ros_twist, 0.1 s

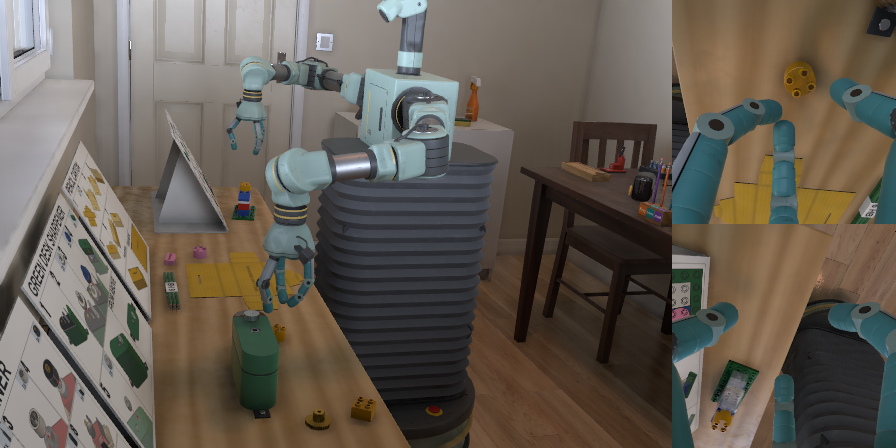R 385 -408 154, 2 -4 -100, -98 21 -2, 76, tips 0 -46 147, 39 23 146, -40 23 147. L 445 629 76, 0 1 -100, 78 63 0, 29, tips 0 46 147, 9 -5 147, -9 -5 147. Base. Camera 686 1840 598, -25 -92 -29, -97 24 7

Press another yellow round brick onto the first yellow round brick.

right_twist: {linear: {x: 0.000, y: 0.000, z: 0.000}, angular: {x: 0.00, y: 0.00, z: 0.00}}
right_gripper: {position: 0.077}
right_thumb: {thumb_x: 0.000, thumb_y: 0.000, thumb_z: 0.000}
right_index: {index_x: 0.000, index_y: 0.000, index_z: 0.000}
right_middle: {middle_x: 0.000, middle_y: 0.000, middle_z: 0.000}
left_twist: {linear: {x: 0.005, y: 0.005, z: -0.031}, angular: {x: 0.00, y: 0.00, z: -0.04}}
left_gripper: {position: 0.028}
left_thumb: {thumb_x: 0.000, thumb_y: 0.000, thumb_z: 0.000}
left_index: {index_x: 0.000, index_y: 0.000, index_z: 0.000}
left_middle: {middle_x: 0.000, middle_y: 0.000, middle_z: 0.000}
cmd_vel: {linear: {x: 0.000, y: 0.000}, angular: {z: 0.00}}
